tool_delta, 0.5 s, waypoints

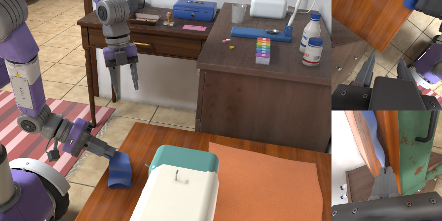R -138 615 798, 89 46 -6, -46 89 6, 3. L -106 492 964, 15 98 -15, -97 12 -19, 50. Camera 1390, 2 51 86, 100 -3 0

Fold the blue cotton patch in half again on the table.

R508475489496497560497 L500500500
